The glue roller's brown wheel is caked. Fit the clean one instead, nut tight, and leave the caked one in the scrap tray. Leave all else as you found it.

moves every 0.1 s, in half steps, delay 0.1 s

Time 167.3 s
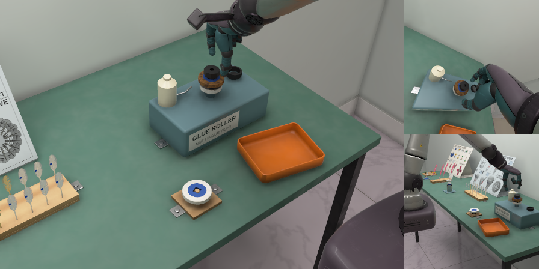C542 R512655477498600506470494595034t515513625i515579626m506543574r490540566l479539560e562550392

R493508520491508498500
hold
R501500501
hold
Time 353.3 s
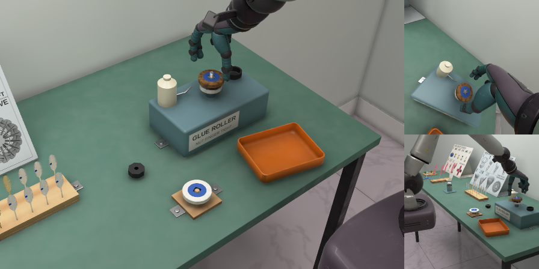C542 R510662481500600500437500578077t515501624i524593626m506593625r490540566l479539559e570553407

R504528501t500501500i500499500m500499500r501500500l500500501
R503526500t500499500r500500501
R503524500r500500501l500500501
R501518499
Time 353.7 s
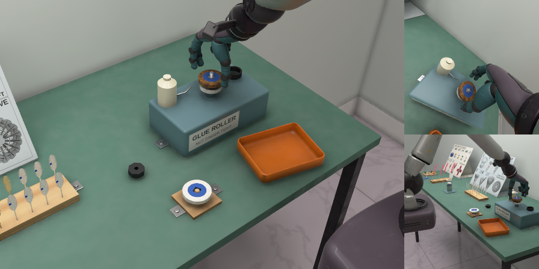C542 R511667481500600500437500578074t515503624i524591626m506592625r490540566l479539560e569555410

R503512500
hold
hold
hold
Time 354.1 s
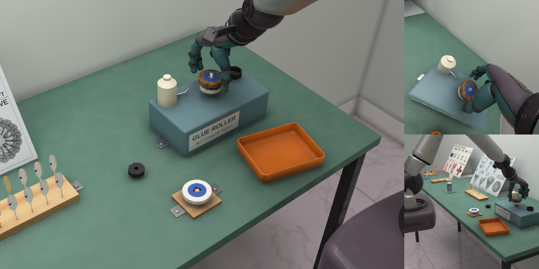C542 R511669481500600500437500578074t515502624i524591626m506592625r490540566l479539560e569556411

Rt500505500i500496500m500495500
hold
Ri500496500m500495500
Rt500504500i500496500m500495500
Rt500504500i500496500m500495500
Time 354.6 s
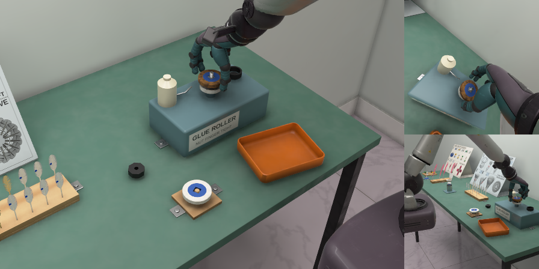C542 R511669481500600500437500578064t515507624i524587626m506586625r490540566l479539560e569556411

Rt500504500i500496500m500495500
Rt500504500i500496500m500495500
Rt500504500i500496500m500495500
Rt500504500i500495500m500495500
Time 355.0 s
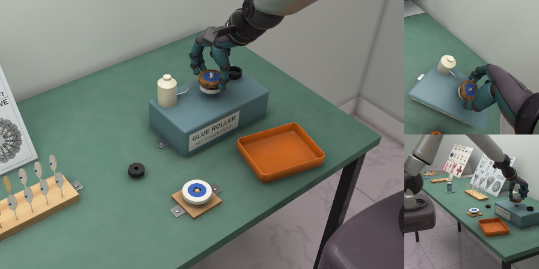C542 R511669481500600500437500578054t515511624i524581626m506579625r490540566l479539560e569556411

R501498499t500499500i500495500m500495500
Ri500495500m501501500
Ri500494500
Rt500503500i500499500m500498500
